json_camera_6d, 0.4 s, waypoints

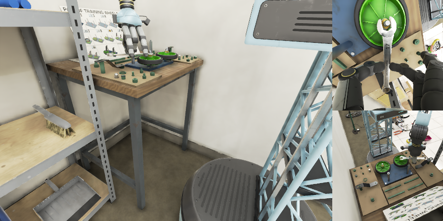R -158 -260 725, 3 95 30, 48 24 -84, 9, tips 0 -19 158, 30 95 176, 0 14 161, -30 95 176. Base. Camera 1012, 3 -87 -49
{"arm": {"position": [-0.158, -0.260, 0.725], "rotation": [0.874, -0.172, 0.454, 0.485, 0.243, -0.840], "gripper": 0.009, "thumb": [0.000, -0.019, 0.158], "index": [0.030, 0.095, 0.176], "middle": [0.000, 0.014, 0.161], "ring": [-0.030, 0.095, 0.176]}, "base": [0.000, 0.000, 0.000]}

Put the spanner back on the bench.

{"arm": {"position": [-0.126, -0.247, 0.694], "rotation": [0.557, -0.360, 0.748, 0.823, 0.119, -0.556], "gripper": 0.000, "thumb": [0.000, -0.011, 0.154], "index": [0.030, 0.095, 0.176], "middle": [0.000, 0.000, 0.152], "ring": [-0.030, 0.095, 0.176]}, "base": [0.000, 0.000, 0.000]}
